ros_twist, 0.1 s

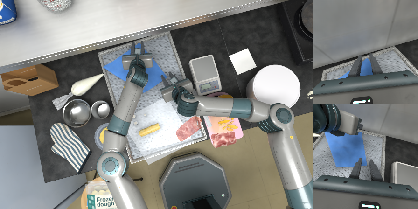R 800 56 79, 66 10 -75, 14 -99 0, 30. L 991 152 79, 79 -14 -59, -17 -98 0, 30. Camera 588 154 965, 10 -2 -99, -25 -97 -1

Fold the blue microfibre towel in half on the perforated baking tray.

right_twist: {linear: {x: 0.027, y: 0.012, z: -0.091}, angular: {x: -0.03, y: -0.04, z: -0.01}}
right_gripper: {position: 0.030}
left_twist: {linear: {x: 0.030, y: -0.015, z: -0.085}, angular: {x: 0.00, y: 0.00, z: 0.00}}
left_gripper: {position: 0.030}
